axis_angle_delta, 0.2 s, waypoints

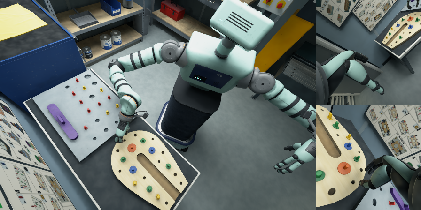R 541 -294 99, 1 0 -100, 99 -10 1, 28, tips 13 19 104, 18 60 105, 3 60 105. L 459 306 322, 0 0 -100, -91 42 0, 81, tips 13 10 103, 18 -89 104, 3 -90 105. Base. Camera 743 -134 794, -54 -8 -84, -34 93 13

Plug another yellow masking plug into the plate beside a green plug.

right position: -2.8 -4.0 0.0; rotation: -0.01 0.19 -0.98 3.1; gripper: 2.8; thumb: 0.0 0.0 0.1; middle: 0.0 0.0 -0.1
left position: 0.0 0.0 0.0; rotation: 0.98 0.00 0.19 0.1
base: 0.0 0.0 0.0
